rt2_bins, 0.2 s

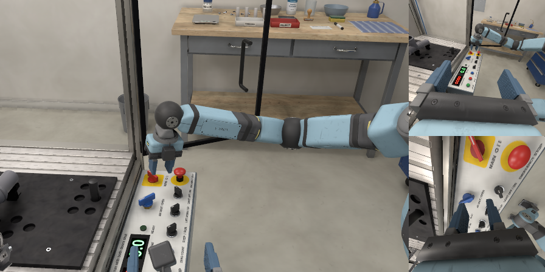R 663 -461 851, 17 -2 -99, -89 -44 -14, 38. L 563 58 1056, 18 -98 -7, -98 -17 -5, 94. Camera 510 427 1473, 3 -87 -50, -100 -4 2

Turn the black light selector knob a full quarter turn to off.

0 114 123 122 105 126 149 153 128 128 128 128 128 128 0
